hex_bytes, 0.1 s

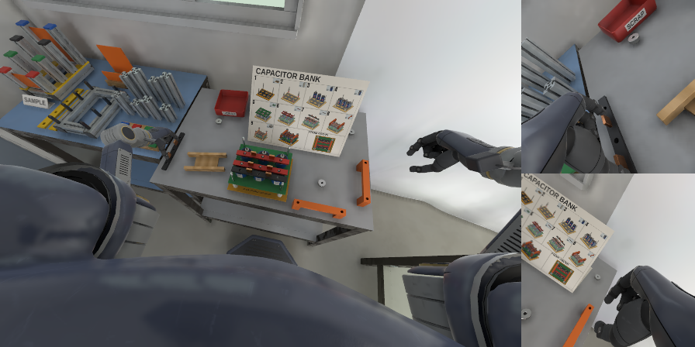R 392 381 231, -13 98 16, 11 -15 98, 16, tips 14 25 124, 15 69 125, 7 43 74, -10 40 66, -22 40 59. L -392 630 449, 0 100 0, -21 1 -98, 58, tips 15 2 125, 15 -97 126, 6 -44 70, -9 -40 63, -21 -39 56. Base. Head 12 63. Camera 660, 0 89 45, 100 0 0

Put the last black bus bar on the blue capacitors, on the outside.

800800800800800800D5A8008008008008008008008008008008008008008008008008037EF8008008008DC8008008008008008008008007EA7FA8027EF7FA8037ED800800800800800
